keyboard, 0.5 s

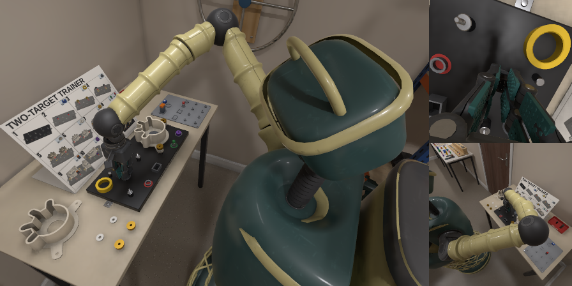R -266 684 509, 0 100 0, -95 0 31, 13. Base. Camera 737, 7 70 71, 100 -9 0

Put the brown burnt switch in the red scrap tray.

> r15 x13
